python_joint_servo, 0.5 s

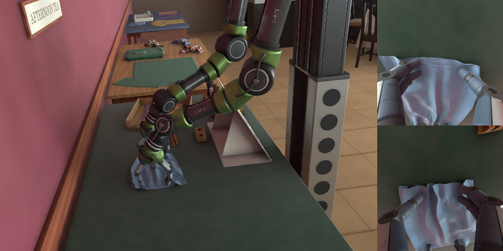R joints -18 6 63 -20 -34 -148, 503 -101 26, -4 0 -100, -100 0 4, 67, tips 0 -43 146, 12 42 147, -12 41 147. L joints -19 7 59 -25 -30 -143, 509 95 17, -1 0 -100, 100 1 -1, 75, tips 0 46 146, 12 -45 147, -12 -46 146. Torso joints 840. Base. Camera 454 1189 743, -7 -90 -42, -99 11 -7
right.servo_j([-0.323, 0.101, 1.095, -0.352, -0.595, -2.590])
right.gripper.move(0.067)
right.move_thumb(0.000, -0.043, 0.146)
right.move_index(0.012, 0.042, 0.147)
right.move_middle(-0.012, 0.041, 0.147)
left.servo_j([-0.335, 0.122, 1.030, -0.433, -0.529, -2.491])
left.gripper.move(0.075)
left.move_thumb(0.000, 0.046, 0.146)
left.move_index(0.012, -0.045, 0.147)
left.move_middle(-0.012, -0.046, 0.146)
torso.move(0.840)
base.move(0.000, 0.000, 0.000)

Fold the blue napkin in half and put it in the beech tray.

right.servo_j([-0.317, 0.133, 1.061, -0.285, -0.660, -2.650])
right.gripper.move(0.069)
right.move_thumb(0.000, -0.044, 0.146)
right.move_index(0.012, 0.043, 0.147)
right.move_middle(-0.012, 0.043, 0.147)
left.servo_j([-0.335, 0.122, 1.023, -0.437, -0.521, -2.487])
left.gripper.move(0.073)
left.move_thumb(0.000, 0.047, 0.145)
left.move_index(0.012, -0.042, 0.147)
